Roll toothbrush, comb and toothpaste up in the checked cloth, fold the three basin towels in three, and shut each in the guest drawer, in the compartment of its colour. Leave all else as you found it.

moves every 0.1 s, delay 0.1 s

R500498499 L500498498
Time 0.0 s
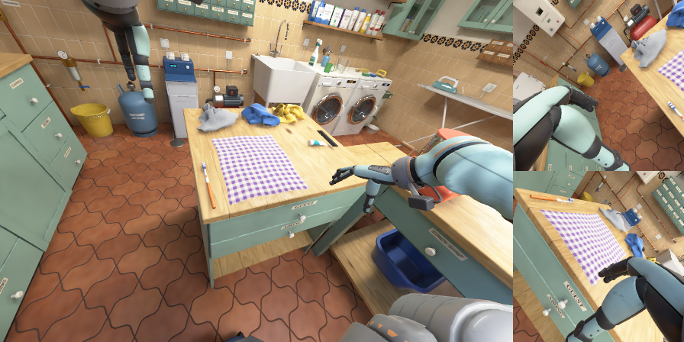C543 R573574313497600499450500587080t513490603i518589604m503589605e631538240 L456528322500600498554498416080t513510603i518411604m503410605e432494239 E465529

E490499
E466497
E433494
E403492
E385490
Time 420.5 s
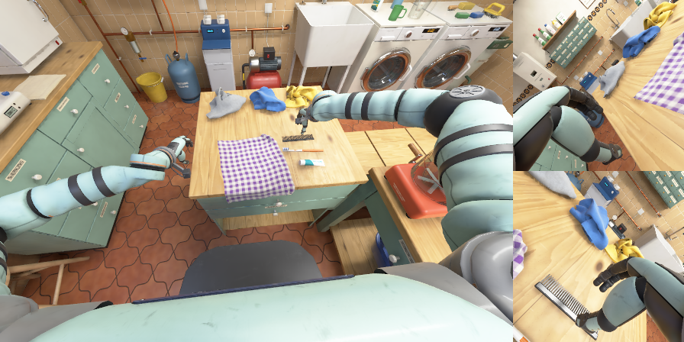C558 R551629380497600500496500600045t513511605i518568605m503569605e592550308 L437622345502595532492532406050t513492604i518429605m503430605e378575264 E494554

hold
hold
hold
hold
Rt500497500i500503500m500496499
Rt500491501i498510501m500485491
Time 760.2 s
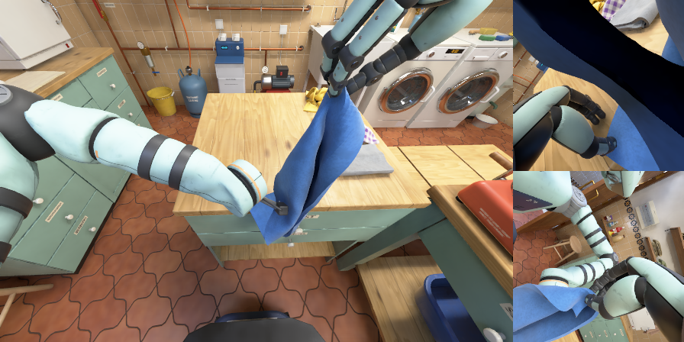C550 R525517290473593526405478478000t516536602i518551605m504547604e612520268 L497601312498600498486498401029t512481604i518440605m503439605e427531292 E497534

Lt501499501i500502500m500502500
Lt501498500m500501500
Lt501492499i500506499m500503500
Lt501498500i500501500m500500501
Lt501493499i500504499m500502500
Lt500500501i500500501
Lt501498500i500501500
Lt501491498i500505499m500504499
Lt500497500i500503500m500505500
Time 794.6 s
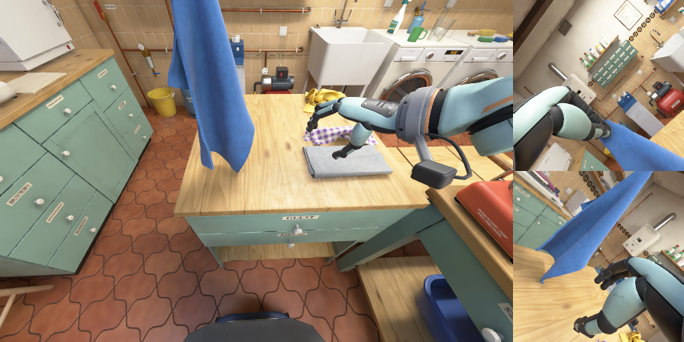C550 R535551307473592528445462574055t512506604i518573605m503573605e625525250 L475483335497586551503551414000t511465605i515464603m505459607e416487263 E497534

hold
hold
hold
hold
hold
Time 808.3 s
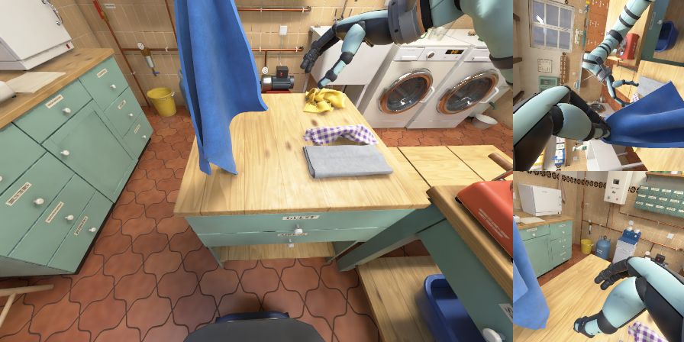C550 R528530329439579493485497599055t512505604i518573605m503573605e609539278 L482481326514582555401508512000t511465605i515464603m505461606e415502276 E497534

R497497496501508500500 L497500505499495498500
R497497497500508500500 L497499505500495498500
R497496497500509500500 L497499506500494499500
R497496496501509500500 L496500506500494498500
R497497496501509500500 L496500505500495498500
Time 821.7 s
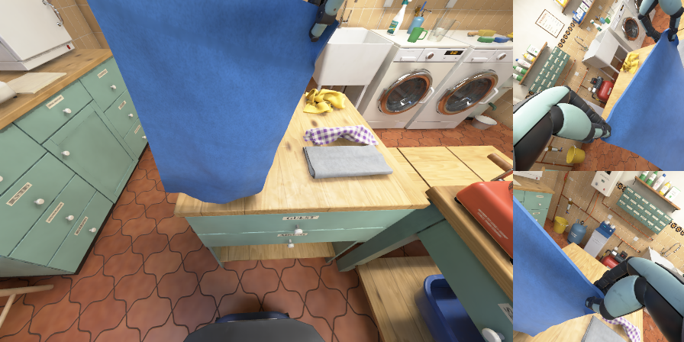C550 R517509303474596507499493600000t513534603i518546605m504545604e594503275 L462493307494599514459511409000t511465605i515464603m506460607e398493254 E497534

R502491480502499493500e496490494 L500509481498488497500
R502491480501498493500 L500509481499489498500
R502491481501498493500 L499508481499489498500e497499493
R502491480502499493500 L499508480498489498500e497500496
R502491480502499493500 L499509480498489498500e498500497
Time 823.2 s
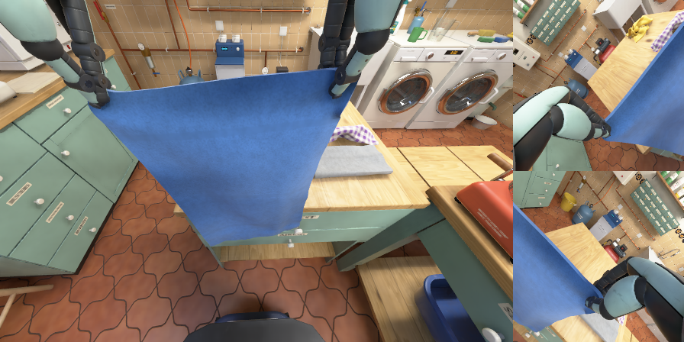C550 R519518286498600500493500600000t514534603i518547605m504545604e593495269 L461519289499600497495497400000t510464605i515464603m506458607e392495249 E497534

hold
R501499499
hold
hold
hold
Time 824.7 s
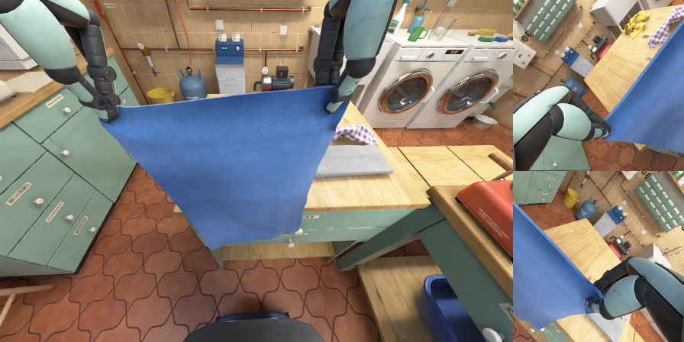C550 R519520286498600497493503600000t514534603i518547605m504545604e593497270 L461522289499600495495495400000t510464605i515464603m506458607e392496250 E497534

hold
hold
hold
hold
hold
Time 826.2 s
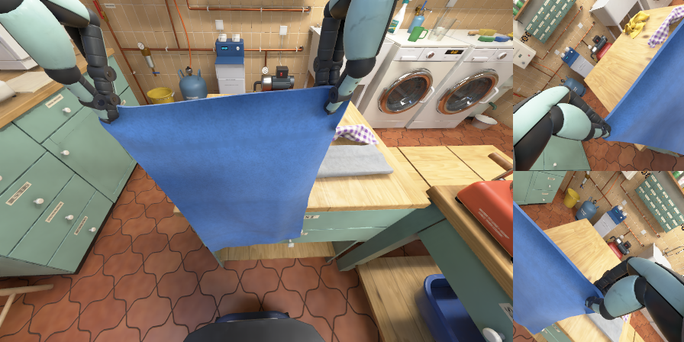C550 R519520286498600497493503600000t514534603i518547605m504545604e593497270 L461522289499600495495495400000t510464605i515464603m506458607e392496250 E497534

hold
hold
hold
hold
hold
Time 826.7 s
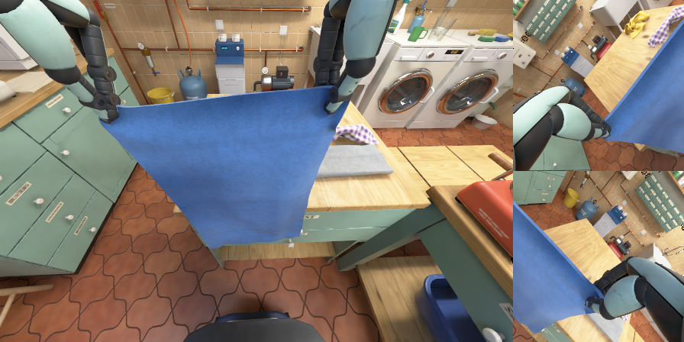C550 R519520286498600497493503600000t514534603i518547605m504545604e593497270 L461522289499600495495495400000t510464605i515464603m506458607e392496250 E497534

hold
hold
hold
hold
hold
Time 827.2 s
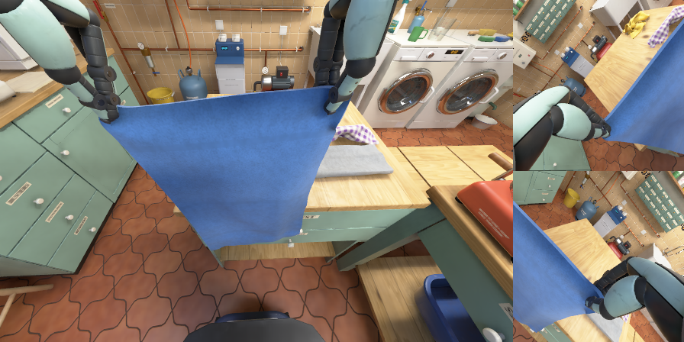C550 R519520286498600497493503600000t514534603i518547605m504545604e593497270 L461522289499600495495495400000t510464605i515464603m506458607e392496250 E497534

hold
hold
R499504509 L499500509
R497509520501500501500 L498501519501500500500
R497510524502500501500 L497501523
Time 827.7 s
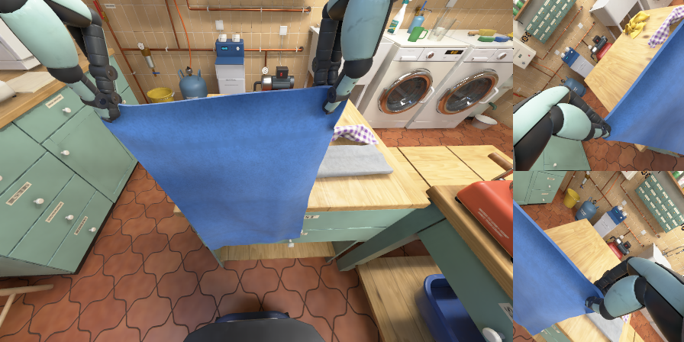C550 R519521288498600497493503600000t514534603i518547605m504545604e593498272 L461523290499600495495495400000t510464605i515464603m506458607e392496251 E497534

R498510524 L497500523502500501500
R497509522502500500500 L497499523
R497509520 L497500522502501500500
R498510520502500501500 L497505521
R498510521e498520514 L498510522502500500500
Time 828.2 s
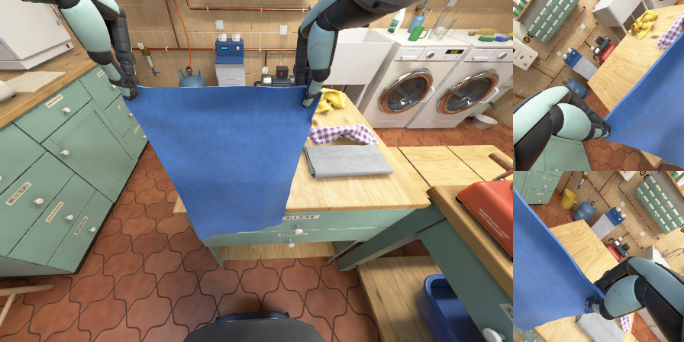C550 R517527300498600499493501600000t514534603i517547605m504545604e591504278 L459523303499600498495498400000t510464605i515464603m506458607e393499255 E497534

R499510521 L500511523
R500510521502500500500 L500510523
R500509521 L499510522
R500510520 L498510521502500500500
R500510520502500501500 L499510521
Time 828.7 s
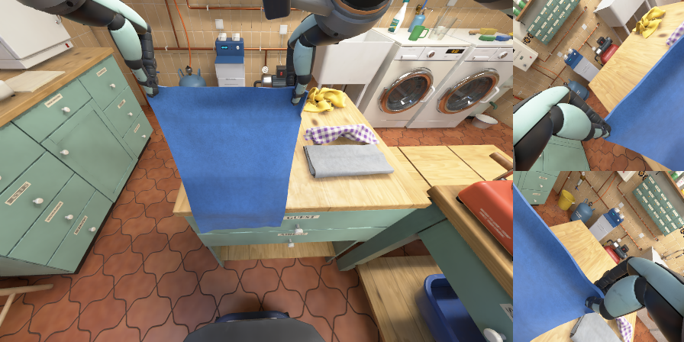C550 R517533312497600501493498600000t514534603i517547605m504545604e590512283 L459530316499600499495499400000t510464605i515464603m506458607e394503261 E497534

R499509521 L500510522502501501500
R499510522 L500510522
R499511522501500500500e495521510 L499511521502500500500
R499513519502500500500 L498512520
R500514515 L498513517
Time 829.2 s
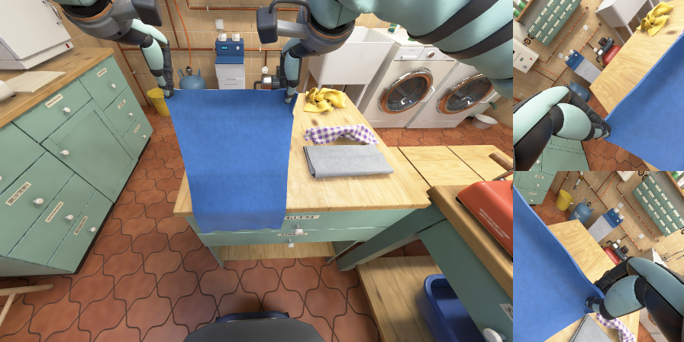C550 R516540325497600503493497600000t514534603i517547605m504545604e588521288 L459537328499600501495501400000t510464605i515464603m506458607e396508267 E497534

R499516515502500501500 L498514517502501500500
R499515516502500501500 L500513518
R500515516 L501514518502500500500
R501514515502500500500 L501514517
R500513515 L500514517502500501500
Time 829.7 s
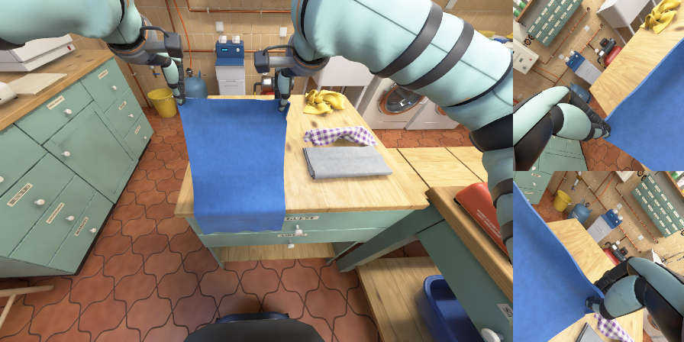C550 R516549335497600505493495600000t514534603i517547605m504545604e586530292 L459545339499600503495503400000t510464605i515464603m506458607e397514273 E497534

R499513515502500501500 L499515517
R499514515 L498515517502500500500
R500514515 L498514516
R500514515502500500500 L497514515
R500515515 L498515515502500500500
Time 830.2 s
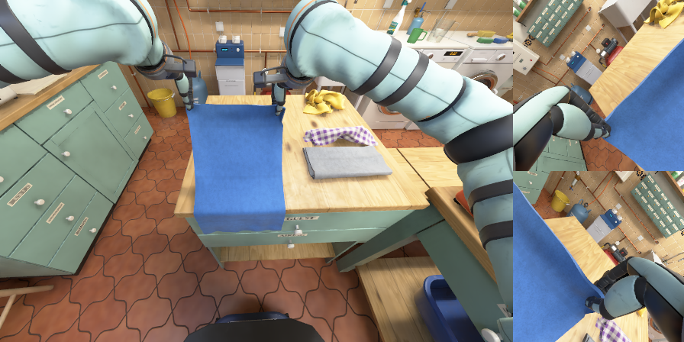C550 R515557344496600507493493600000t514534603i517547605m504545604e585538293 L458554349499600506495506400000t510464605i515464603m506458607e400520277 E497534

R500515514502500500500 L500516514
R500515514 L500516512502500500500
R501515514502500501500 L501516512
R502515513 L501517513
R501515512 L500517513502500500500
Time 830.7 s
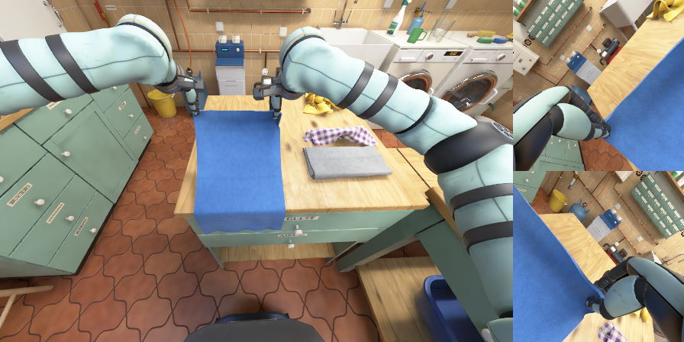C550 R515567353496599510493490599000t514534603i517547605m504546604e583545295 L458564357499600508495508400000t510464605i515464603m506458607e402526281 E497534

R500514512502500500500 L499516513
R499515513 L498517513502500500500
R498516513502500500500 L498517513
R499516512 L497516513502500501500
R499516512 L498516513
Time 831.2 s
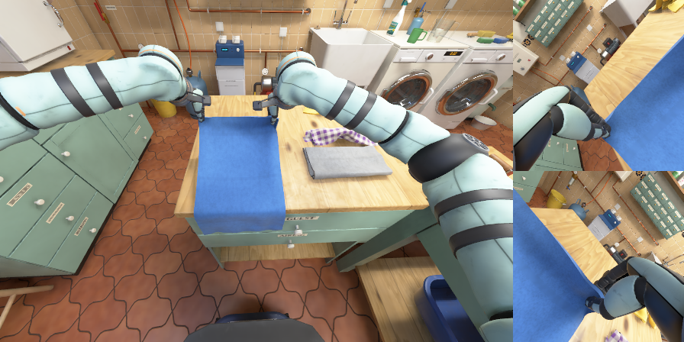C550 R515576360496599512493488599000t514534603i517547605m504546604e580551295 L458574365499600510495510401000t510464605i515464603m506458607e405533284 E497534

R500515512502500501500 L499516514502500500500
R501514513 L500516514
R501515513 L499517513
R500517513501500500500 L499518513
R500517514 L499519514
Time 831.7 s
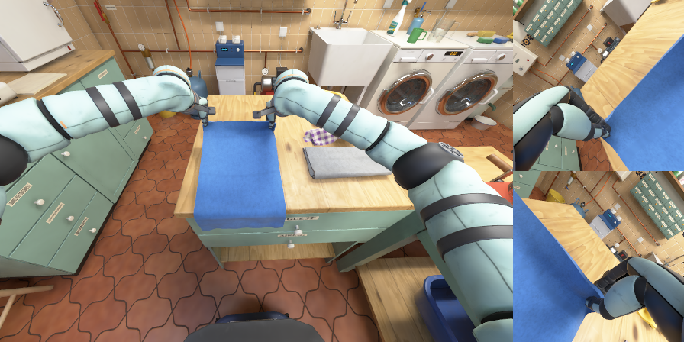C550 R515585368495599513493486599000t514534603i517547605m504546604e576556296 L457584374499599512495512401000t510464605i515464603m506458607e409540287 E497534

R501517514 L500518515
R501517513 L500519515
R500515513 L500517514
R500509507 L500510507
R501502501
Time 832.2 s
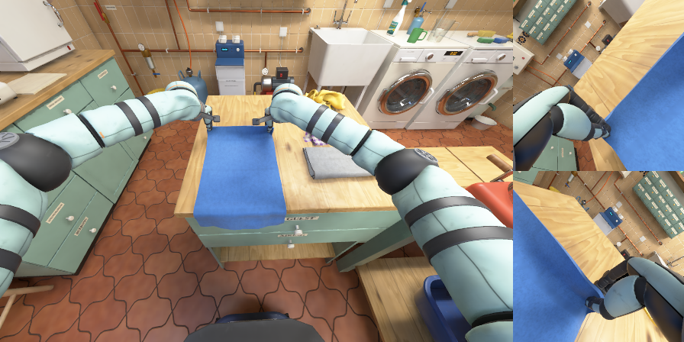C550 R514595376496599514493486599000t514534603i517547605m504546604e570560296 L457595382499599512495512401000t510464605i515464603m506458607e417548291 E497534

hold
hold
hold
hold
hold
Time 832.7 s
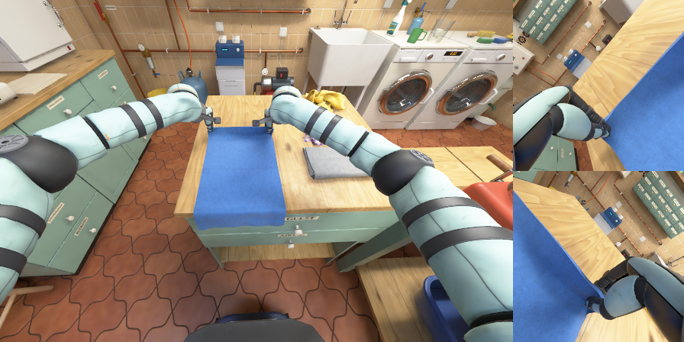C550 R515596377496599514493486599000t514534603i517547605m504546604e569561297 L457596383499599512495512401000t510464605i515464603m506458607e417548291 E497534

hold
hold
hold
hold
hold
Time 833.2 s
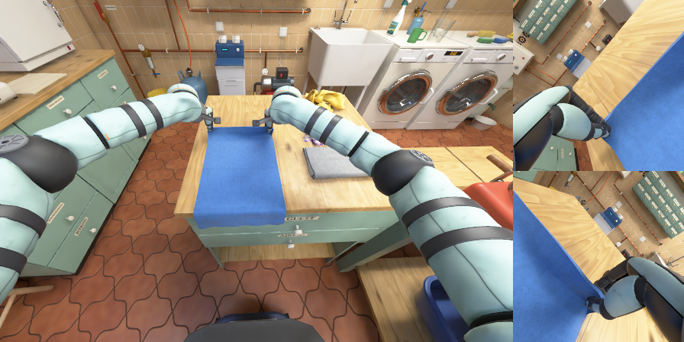C550 R515596377496599514493486599000t514534603i517547605m504546604e569561296 L457596383499599512495512401000t510464605i515464603m506458607e417548291 E497534

hold
hold
hold
hold
hold
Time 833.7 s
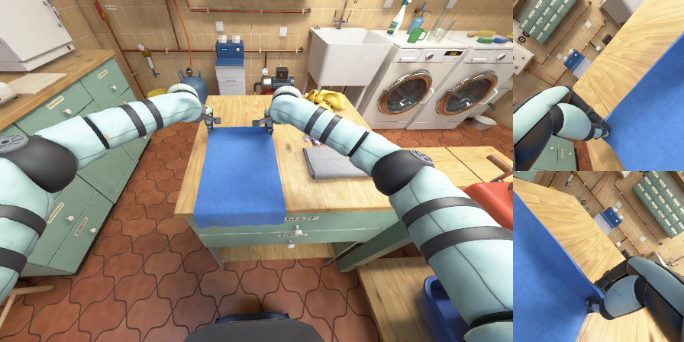C550 R515597377496599514493486599000t514534603i517547605m504546604e569561296 L457596383499599512495512401000t510464605i515464603m506458607e417548291 E497534

hold
hold
hold
hold
hold
R500498505501500500500 L500499505502500500500
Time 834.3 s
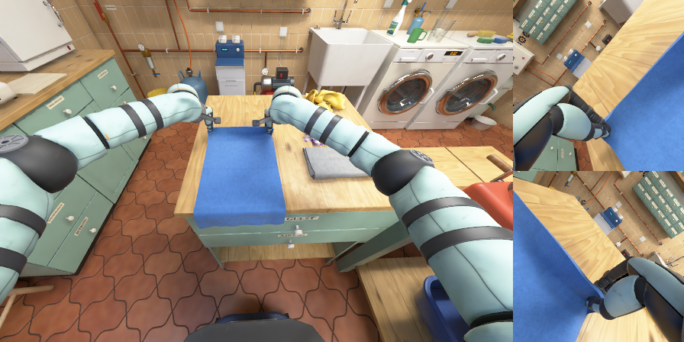C550 R515597377496599514493486599000t514534603i517547605m504546604e569561296 L457596383499599512495512401000t510464605i515464603m506458607e417548291 E497534

R500499511503500500500 L500499511503500500500
R499499512503500501500 L500499513503500500500
R499498512503500501500 L499499513503500500500
R500498512504500500500 L499499513504500500500
R500498511504500500500 L499499511504500500500
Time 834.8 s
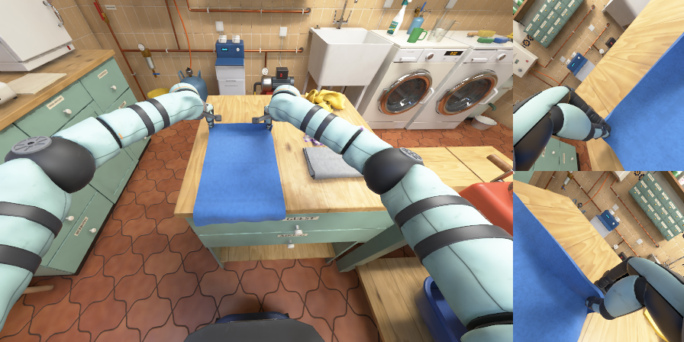C550 R514597384495598518493481598000t514534603i517547605m504546605e565560297 L457597390500599516495516401000t510464605i515464603m506458607e422550292 E497534

R501498506 L499498506
hold
hold
hold
hold
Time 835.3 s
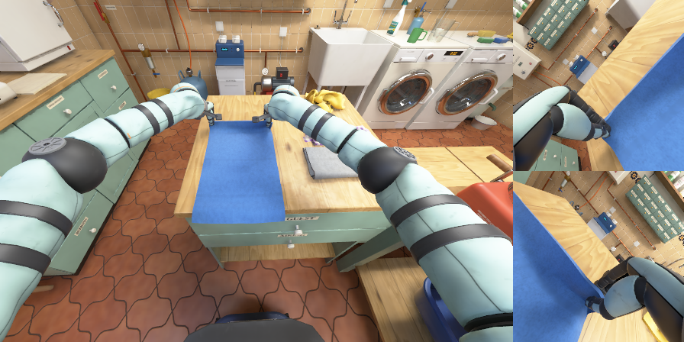C550 R514597387495598521493479598000t514534603i517547605m504546605e562560297 L457597393500598519495519402000t510464605i515464603m506458607e426551293 E497534

hold
hold
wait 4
R501492495 L499490494
R501486492 L499482490
R500484491 L500479488
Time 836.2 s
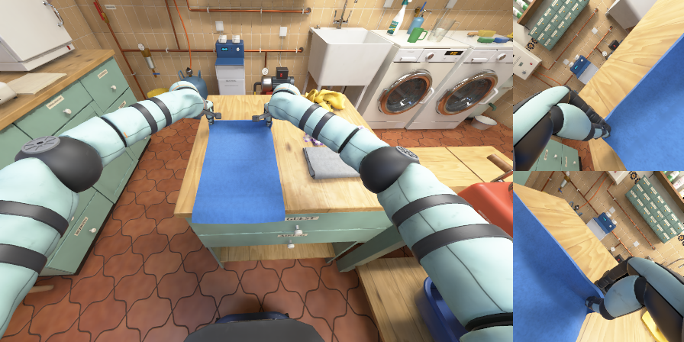C550 R514595386495598521494479598000t514534603i517547605m504546605e563559297 L457594392500598519495519402000t510464605i515464603m506458607e425550293 E497534

R500484490 L500479488e490488499
R500484490 L501479488
R501485491 L501480488
R501485488501500500500 L501481485501500500500
R501487484502500500500 L501484481502500500500
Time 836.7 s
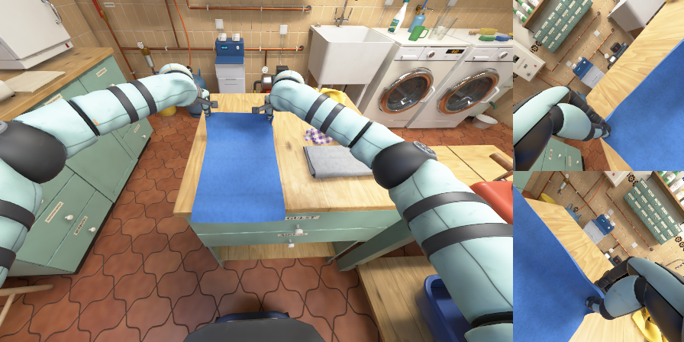C550 R514586381495598521494478597000t514534603i517547605m504546605e568557297 L457583386499598520495520402000t510464605i515464603m506458607e417542290 E497534

R501487482503500501500e514498498 L500485479503500500500
R501488481503500501500 L501486480503500500500
R501489482503500500500 L501486481502501500500
R501490484503500500500 L501487481503501500500
R501492483503499501500 L501491480504500499500
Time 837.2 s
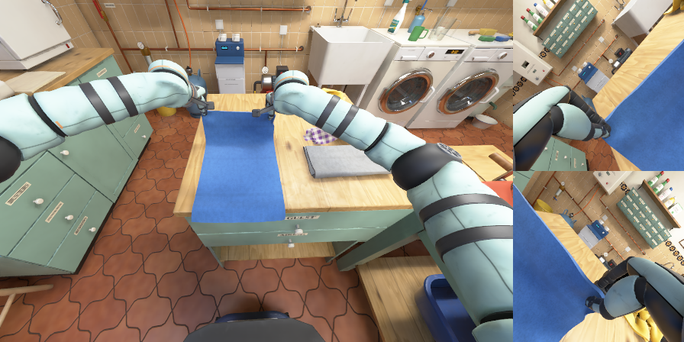C550 R514581372494596528494472596000t514535603i517547605m504546605e576556296 L457576376499597525495525403000t510464605i515464603m506458607e408538287 E497534

R502494482503499501500 L501494480504500499500
R502496482504500500500 L501495479504500500500
R501496482504500500500 L501495479504500500500
R501495482504500501500 L501495479504500500500e490497493
R501495482504500501500 L501496479504500500500
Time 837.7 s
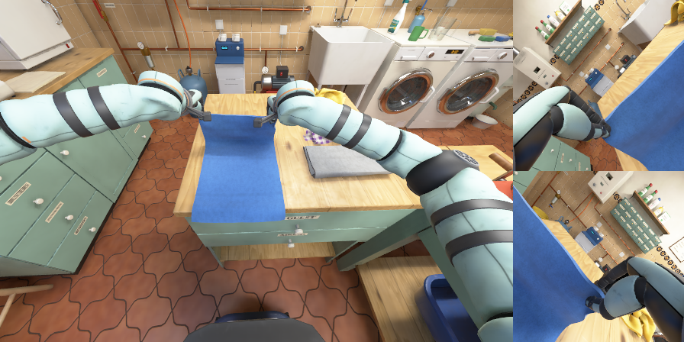C550 R515578363493593535494465593000t514535603i517547605m504546605e583558293 L457573365500594533495533406000t510464605i515464603m506458607e400537282 E497534

R501498482504500501500 L502499480504500500500
R501501483504500500500 L502502480504500500500
R501503483504500500500e507505495 L501503480504500500500
R500503482504500501500e507505495 L502503481504500500500
R501503481504500501500 L502503481504500500500
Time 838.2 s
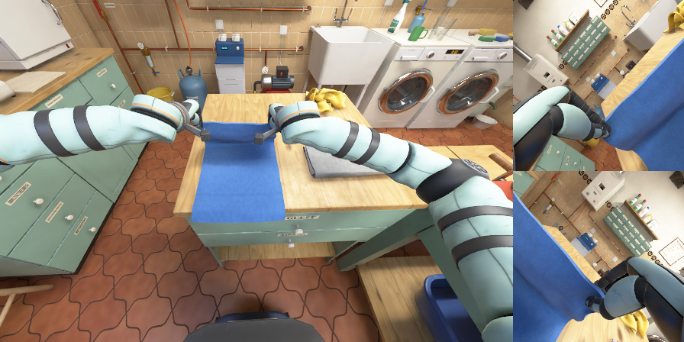C550 R515579354492590543494457590000t514535603i517547605m504546605e588561291 L458574355501591541495541409000t510464605i515464603m506458607e394538278 E497534

R502503481504500500500 L501505481504500500500
R501504482504500500500 L501507482504500500500
R501507483504500501500t501513495 L501508482504500500500
R501507484504500501500 L501508483504500500500
R500508484503500500500 L501509483503500500500
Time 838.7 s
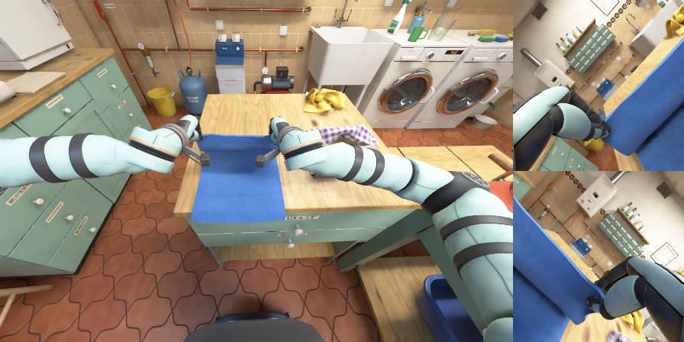C550 R515583345491586550495450586000t514535603i517547605m504546605e592566288 L458578346501587549495549413000t510464605i515464603m506458607e390541275 E497534

R500508485503500500500 L501510483503500500500
R500508485504500500500e503509496 L501510483504500500500
R501509486504500500500e503508496 L501511484504500500500
R502509489503500501500 L500512486503500500500
R502510489502500501500 L500512487503500500500e499509498
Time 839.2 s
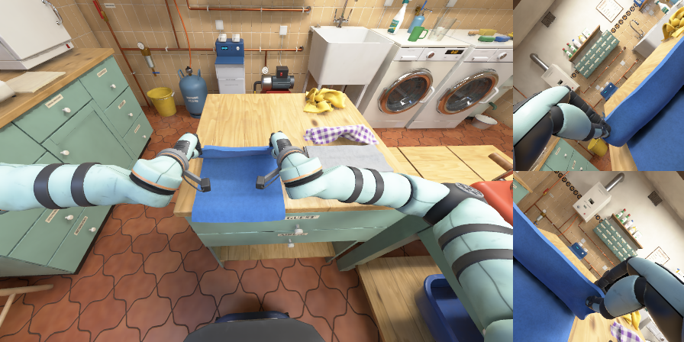C550 R515588337490582556495444582000t514535603i517547606m504546605e594572285 L458584337501584555496555416000t510464605i515464603m506458607e388547273 E497534

R501509489503500500500 L501512487503500500500
R501509489503500500500 L501512487503500500500
R501510489503500500500 L500512488503500500500
R502509491503500500500 L500511491503500500500
R503510492503500501500 L500511493503500500500
